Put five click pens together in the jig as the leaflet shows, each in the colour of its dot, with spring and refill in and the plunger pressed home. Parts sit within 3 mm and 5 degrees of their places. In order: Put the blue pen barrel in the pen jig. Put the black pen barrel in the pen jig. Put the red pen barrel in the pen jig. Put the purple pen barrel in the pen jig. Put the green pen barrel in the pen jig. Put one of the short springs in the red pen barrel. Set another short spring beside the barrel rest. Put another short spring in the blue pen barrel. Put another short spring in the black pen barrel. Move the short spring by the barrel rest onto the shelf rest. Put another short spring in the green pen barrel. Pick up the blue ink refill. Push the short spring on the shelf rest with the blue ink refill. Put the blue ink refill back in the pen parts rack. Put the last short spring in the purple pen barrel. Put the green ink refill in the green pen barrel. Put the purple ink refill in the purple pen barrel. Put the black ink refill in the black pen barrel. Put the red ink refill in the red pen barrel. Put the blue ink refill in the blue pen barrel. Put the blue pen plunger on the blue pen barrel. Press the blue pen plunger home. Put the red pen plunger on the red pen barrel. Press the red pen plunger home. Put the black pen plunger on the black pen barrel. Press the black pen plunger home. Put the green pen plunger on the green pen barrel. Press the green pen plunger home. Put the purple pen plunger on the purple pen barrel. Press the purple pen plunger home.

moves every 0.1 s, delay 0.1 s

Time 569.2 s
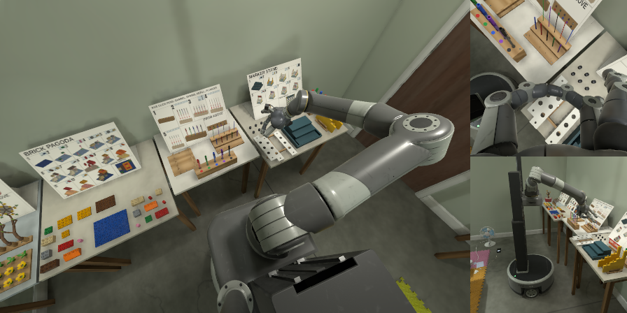C558 R536686413448582524533493594000t500487657i530605670m500505660r470606670e609586318 E480558

R480498487505509512500
R480499488505509512500
R480499489505510512500
R480500488506510512500
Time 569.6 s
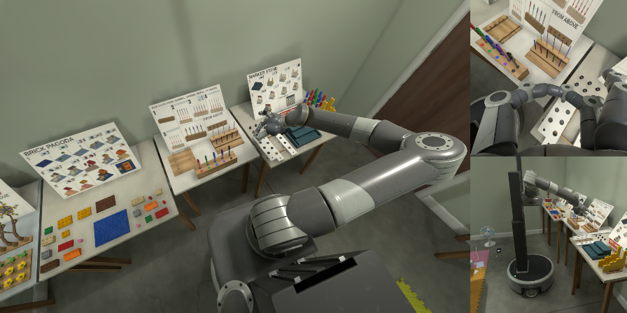C558 R527685409439570538547493588000t500487657i530605670m500505659r470606670e615592308 E480558

R480499488507509511500
R481499489507510511500
R481501490507510511500
R480501490507509510500
